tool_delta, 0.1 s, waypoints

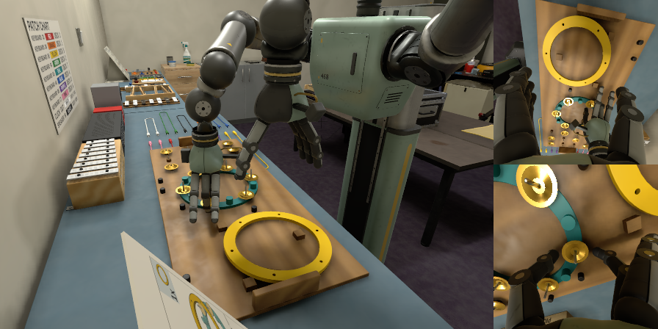R -94 385 606, 0 100 -3, 1 -3 -100, 53, tips 0 -36 145, 23 99 132, 0 34 147, -23 102 129. L 57 226 477, 0 100 0, -90 0 -43, 126, tips 0 76 145, 23 -74 147, 0 -74 147, -23 -74 147. Base. Camera 1239, 0 43 90, 100 0 0

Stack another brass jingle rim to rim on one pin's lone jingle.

R500500480500500500501t500500500i500503497m500500500r500500501 L500500500500500500500
